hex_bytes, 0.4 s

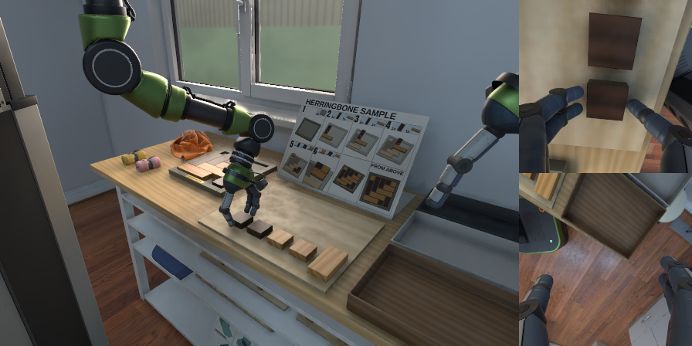R 296 195 344, 0 100 0, 100 0 -6, 126, tips 0 -75 146, 12 74 147, -12 74 147. L -54 456 722, 2 100 2, -66 3 -75, 54, tips 0 36 145, 12 -34 146, -12 -35 146. Base. Camera 1269, 0 42 91, 100 1 0

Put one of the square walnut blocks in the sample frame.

80080080080080080000080080080080080080080080080080980380480080080097A8007DE800800821800800824800800800800
